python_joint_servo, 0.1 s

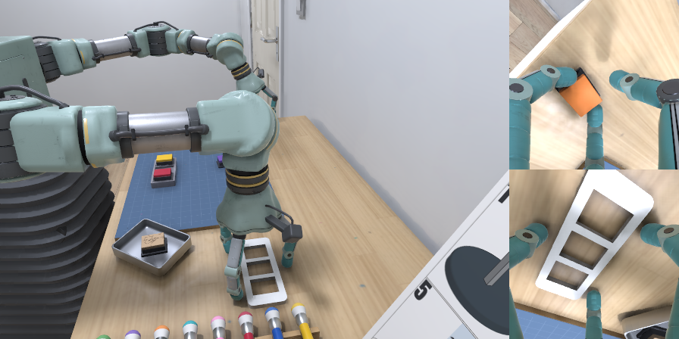R joints 96 33 -101 51 -114 105 -27, 641 -334 14, -1 0 -100, -98 -19 1, 99, tips 0 -58 147, 50 29 146, -50 28 147. L joints 95 46 -98 80 -123 78 16, 666 330 27, 42 1 -91, 91 0 42, 39, tips 0 26 145, 26 -13 146, -25 -13 146. Torso joints 255. Base. Camera 668 -758 412, -3 88 -47, 100 2 -3
right.servo_j([1.669, 0.569, -1.768, 0.884, -1.993, 1.832, -0.466])
right.gripper.move(0.099)
right.move_thumb(0.000, -0.058, 0.147)
right.move_index(0.050, 0.029, 0.146)
right.move_middle(-0.050, 0.028, 0.147)
left.servo_j([1.657, 0.803, -1.705, 1.401, -2.154, 1.364, 0.277])
left.gripper.move(0.039)
left.move_thumb(0.000, 0.026, 0.145)
left.move_index(0.026, -0.013, 0.146)
left.move_middle(-0.025, -0.013, 0.146)
torso.move(0.255)
base.move(0.000, 0.000, 0.000)

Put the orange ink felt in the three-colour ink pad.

right.move_index(0.049, 0.029, 0.147)
right.move_middle(-0.050, 0.029, 0.146)
left.servo_j([1.676, 0.806, -1.706, 1.406, -2.150, 1.382, 0.269])
left.gripper.move(0.018)
left.move_thumb(0.000, 0.020, 0.143)
left.move_index(0.014, -0.008, 0.142)
left.move_middle(-0.014, -0.008, 0.141)
base.move(0.000, 0.000, -0.001)
